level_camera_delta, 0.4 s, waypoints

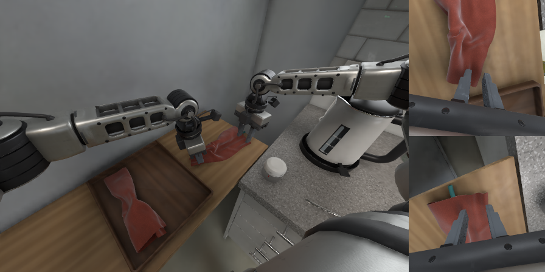R 151 407 407, -9 99 -7, 60 0 -80, 32. L -18 404 308, 16 99 5, 29 0 -96, 20. Base. Head -22 45. Camera 442, 0 71 71, 100 0 0

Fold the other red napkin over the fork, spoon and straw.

R499504499500503500496 L499507503500508499500 B500500500 E500500
